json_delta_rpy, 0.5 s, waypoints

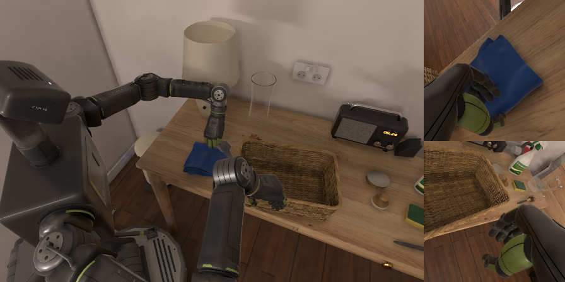R 511 -212 222, -1 -1 -100, 100 -5 -1, 30, tips 14 25 124, 21 69 125, 4 70 125, -13 70 122, -27 72 109. L 519 195 65, 17 18 -97, 67 69 25, 26, tips 14 -26 124, 21 -67 126, 4 -68 125, -13 -68 121, -27 -70 109. Camera 263 -506 863, 23 64 -73, 93 -36 -3

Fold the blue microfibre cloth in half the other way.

{"right": {"position": {"x": -2.2, "y": 5.8, "z": 0.6}, "grip": 0.54, "thumb": {"thumb_x": 1.0, "thumb_y": -15.0, "thumb_z": 0.0}, "index": {"index_x": 0.0, "index_y": 14.0, "index_z": 0.0}, "middle": {"middle_x": 0.0, "middle_y": 14.0, "middle_z": 0.0}, "ring": {"ring_x": 0.0, "ring_y": 12.0, "ring_z": 0.0}, "little": {"little_x": 0.0, "little_y": 12.0, "little_z": 1.0}}, "left": {"position": {"x": -8.9, "y": 2.5, "z": 8.5}, "rotation": {"roll": 0.1, "pitch": 0.0, "yaw": 1.0}, "grip": 0.32, "thumb": {"thumb_x": 1.0, "thumb_y": 1.9, "thumb_z": 0.0}, "index": {"index_x": 0.0, "index_y": -2.0, "index_z": 0.0}, "middle": {"middle_x": 0.0, "middle_y": -2.0, "middle_z": 0.0}, "ring": {"ring_x": 0.0, "ring_y": -2.0, "ring_z": 0.0}, "little": {"little_x": 0.0, "little_y": -2.0, "little_z": 0.0}}}
